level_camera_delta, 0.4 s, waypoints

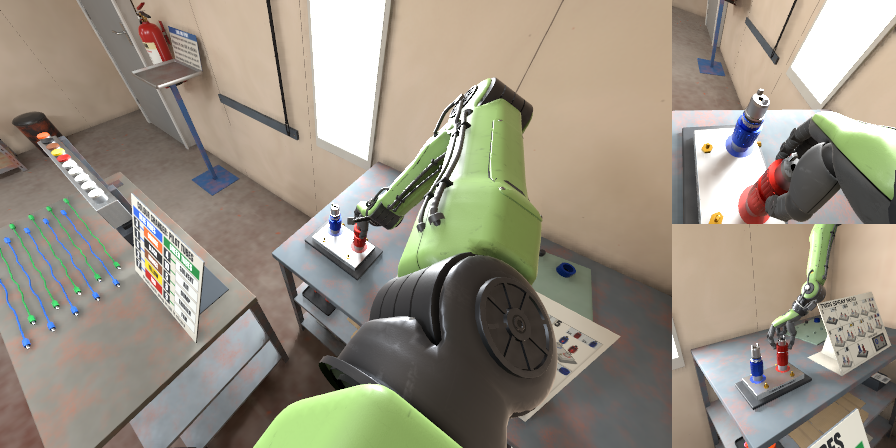R 79 654 530, -9 100 1, -8 -2 100, 40, tips 15 18 124, 24 73 126, 6 74 126, -10 43 56. Base. Head -52 50. Camera 1628, 0 77 64, 100 0 0

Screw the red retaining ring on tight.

R500501499500500500518t500491500i500511500m500510500r500499504 B500500501
